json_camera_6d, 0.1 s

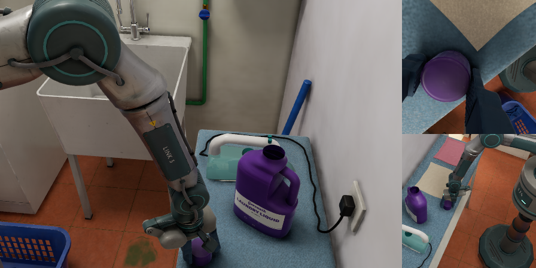R -27 301 861, 0 76 65, -91 27 -32, 58. Camera 808, 0 -76 -65
{"arm": {"position": [-0.027, 0.301, 0.861], "rotation": [0.416, 0.588, -0.693, -0.909, 0.269, -0.318], "gripper": 0.058}}

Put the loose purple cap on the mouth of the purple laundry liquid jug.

{"arm": {"position": [-0.027, 0.295, 0.856], "rotation": [0.424, 0.587, -0.690, -0.906, 0.273, -0.325], "gripper": 0.048}}
